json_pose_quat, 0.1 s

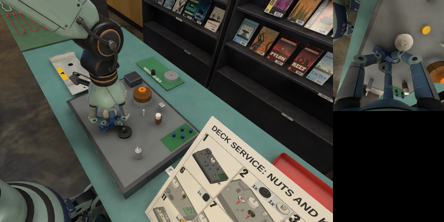R 264 41 883, -5 3 -100, 100 -5 -5, 16, tips 0 -16 146, 14 8 146, -14 7 146. Base. Camera 138 -286 1295, 49 45 -75, 72 -69 6
{"arm": {"position": [0.264, 0.041, 0.883], "rotation": [0.028, -0.725, -0.688, 0.005], "gripper": 0.016, "thumb": [0.000, -0.016, 0.146], "index": [0.014, 0.008, 0.146], "middle": [-0.014, 0.007, 0.146]}, "base": [0.000, 0.000, 0.000]}

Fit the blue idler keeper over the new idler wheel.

{"arm": {"position": [0.266, 0.041, 0.883], "gripper": 0.029, "thumb": [0.000, -0.023, 0.147], "index": [0.020, 0.012, 0.147], "middle": [-0.020, 0.011, 0.147]}}
